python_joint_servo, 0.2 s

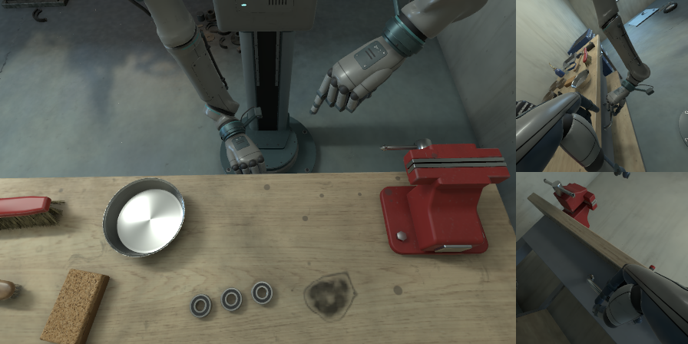R joints 121 -5 16 121 -39 90 -38, 525 0 786, 59 30 -75, 66 34 66, 0, tips 15 40 123, 19 50 118, 6 34 79, -8 30 71, -17 31 63. L joints 121 73 78 119 -38 -79 0, 442 152 1000, 0 0 -100, -38 93 0, 65, tips 15 10 122, 16 -103 119, 6 -36 87, -9 -31 79, -18 -32 70. Torso joints 714. Camera 804 21 1438, -43 -5 -90, -3 100 -4
right.servo_j([2.113, -0.087, 0.272, 2.114, -0.681, 1.575, -0.655])
right.gripper.move(0.000)
right.move_thumb(0.015, 0.040, 0.123)
right.move_index(0.019, 0.050, 0.118)
right.move_middle(0.006, 0.034, 0.079)
right.move_ring(-0.008, 0.030, 0.071)
right.move_little(-0.017, 0.031, 0.063)
left.servo_j([2.112, 1.268, 1.360, 2.075, -0.661, -1.371, -0.004])
left.gripper.move(0.065)
left.move_thumb(0.015, 0.010, 0.122)
left.move_index(0.016, -0.103, 0.119)
left.move_middle(0.006, -0.036, 0.087)
left.move_ring(-0.009, -0.031, 0.079)
left.move_little(-0.018, -0.032, 0.070)
torso.move(0.714)

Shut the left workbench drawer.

right.servo_j([2.111, -0.086, 0.275, 2.099, -0.673, 1.555, -0.647])
right.gripper.move(0.001)
right.move_thumb(0.015, 0.046, 0.121)
right.move_index(0.019, 0.051, 0.119)
right.move_middle(0.007, 0.034, 0.078)
right.move_little(-0.016, 0.031, 0.064)
left.servo_j([2.111, 1.267, 1.360, 2.074, -0.661, -1.370, -0.006])
left.move_thumb(0.015, 0.010, 0.121)
left.move_ring(-0.009, -0.031, 0.078)
